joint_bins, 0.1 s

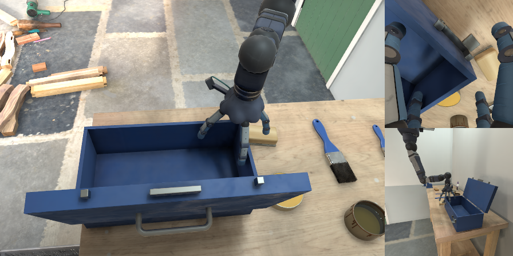R joints 29 13 96 0 -109 -118, 327 -178 108, 0 0 -100, 0 100 0, 150, tips 0 -86 147, 86 0 147, 0 86 147, -86 0 147. Torso joints 580. Base. Camera 752 -376 706, -60 12 -79, 12 99 6

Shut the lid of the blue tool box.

128 128 128 128 128 128 255 128 128 128 128 128 128 128 128 128 128 128 128 128 128 128 128
